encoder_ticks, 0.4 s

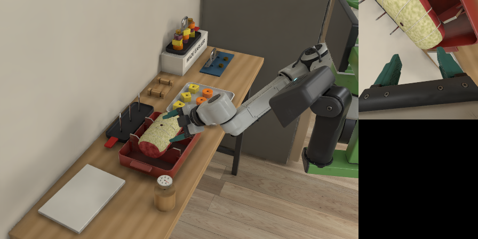R joints 96 84 -127 122 4 -46 29, 772 -307 1059, 71 -26 -65, -38 64 -67, 72. Torso joints 579. Base. Camera 641 740 1903, 8 -79 -61, -99 -11 2
3144,3009,601,3438,2098,1520,2378,72,579,0,0,2048

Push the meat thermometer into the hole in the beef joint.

3104,2966,655,3491,2188,1389,2506,72,579,0,0,2048
